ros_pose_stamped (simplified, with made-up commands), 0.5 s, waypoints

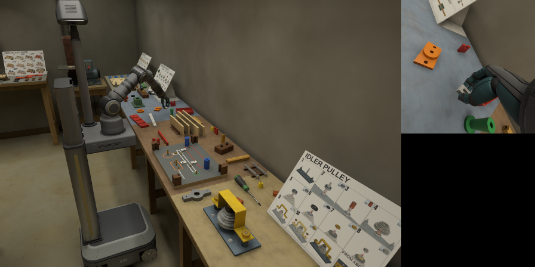R 508 367 61, 0 0 -100, 86 52 0, 14, tips 13 26 105, 18 53 106, 4 52 105. Base. Camera -92 -1558 765, 39 82 -42, 91 -42 2
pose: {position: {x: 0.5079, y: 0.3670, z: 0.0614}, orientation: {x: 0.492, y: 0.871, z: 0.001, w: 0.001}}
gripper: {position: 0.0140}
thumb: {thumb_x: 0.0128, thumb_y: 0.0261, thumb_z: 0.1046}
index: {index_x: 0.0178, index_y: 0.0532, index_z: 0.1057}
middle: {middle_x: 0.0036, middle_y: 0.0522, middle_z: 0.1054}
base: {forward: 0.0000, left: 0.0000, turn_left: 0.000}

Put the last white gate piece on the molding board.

pose: {position: {x: 0.4928, y: 0.3090, z: 0.1428}, orientation: {x: 0.563, y: 0.826, z: -0.001, w: -0.001}}
gripper: {position: 0.0003}
thumb: {thumb_x: 0.0136, thumb_y: 0.0342, thumb_z: 0.1024}
index: {index_x: 0.0177, index_y: 0.0486, index_z: 0.1044}
middle: {middle_x: 0.0037, middle_y: 0.0491, middle_z: 0.1042}
base: {forward: 0.0001, left: 0.0000, turn_left: 0.000}
